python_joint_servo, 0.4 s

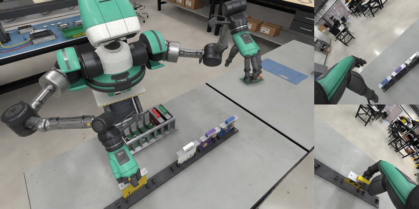R joints 93 45 -76 102 61 -76 48, 584 -122 148, 0 0 -100, 99 16 0, 9, tips 15 33 124, 24 57 126, 7 58 125, -10 43 56, -22 41 51. L joints 84 58 -20 100 67 -115 22, 480 360 365, 0 0 -100, -100 0 0, 96, tips 15 12 123, 21 -106 124, 4 -106 125, -13 -107 122, -28 -104 102. Torso joints 221. Camera 911 -172 773, -67 31 -68, 43 90 -2
right.servo_j([1.624, 0.778, -1.321, 1.776, 1.065, -1.324, 0.843])
right.gripper.move(0.009)
right.move_thumb(0.015, 0.033, 0.124)
right.move_index(0.024, 0.057, 0.126)
right.move_middle(0.007, 0.058, 0.125)
right.move_ring(-0.010, 0.043, 0.056)
right.move_little(-0.022, 0.041, 0.051)
left.servo_j([1.469, 1.005, -0.356, 1.752, 1.176, -2.008, 0.379])
left.gripper.move(0.096)
left.move_thumb(0.015, 0.012, 0.123)
left.move_index(0.021, -0.106, 0.124)
left.move_middle(0.004, -0.106, 0.125)
left.move_ring(-0.013, -0.107, 0.122)
left.move_little(-0.028, -0.104, 0.102)
torso.move(0.221)

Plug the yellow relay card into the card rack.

right.servo_j([1.659, 0.781, -1.284, 1.776, 1.119, -1.363, 0.797])
right.gripper.move(0.000)
right.move_thumb(0.016, 0.046, 0.120)
right.move_index(0.022, 0.049, 0.123)
right.move_middle(0.006, 0.053, 0.123)
right.move_little(-0.021, 0.041, 0.052)
